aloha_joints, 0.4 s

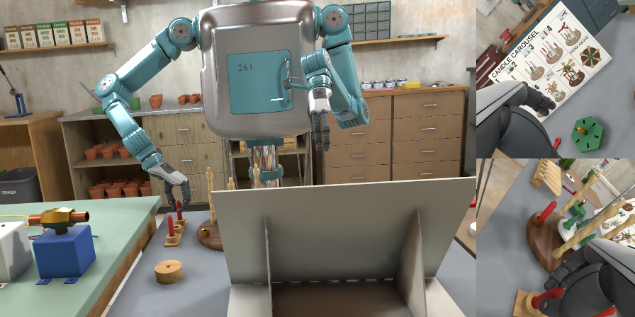R joints 12 59 -48 101 80 -36 -52, 322 -261 61, 0 0 -100, 39 92 0, 9, tips 15 34 124, 21 59 125, 4 58 125. L joints 9 12 -27 136 -4 -103 29, 374 143 243, 0 0 -100, -100 0 0, 96, tips 15 12 123, 21 -106 124, 4 -106 125. Torso joints 418. Base. Camera 1400 2 469, -97 -7 -25, -5 100 -8
[0.158, 0.217, -0.476, 2.372, -0.076, -1.795, 0.498, 1.00, 0.015, 0.012, 0.123, 0.021, -0.106, 0.124, 0.004, -0.106, 0.125, 0.207, 1.038, -0.838, 1.763, 1.404, -0.626, -0.902, 0.10, 0.015, 0.034, 0.124, 0.021, 0.059, 0.125, 0.004, 0.058, 0.125, 0.418, 0.000, 0.000, 0.000]

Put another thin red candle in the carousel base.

[0.158, 0.217, -0.477, 2.372, -0.076, -1.795, 0.498, 1.00, 0.015, 0.012, 0.123, 0.021, -0.106, 0.124, 0.004, -0.106, 0.125, 0.211, 1.078, -0.824, 1.823, 1.395, -0.641, -0.853, 0.00, 0.015, 0.039, 0.123, 0.021, 0.055, 0.125, 0.004, 0.056, 0.125, 0.418, 0.000, 0.000, 0.000]
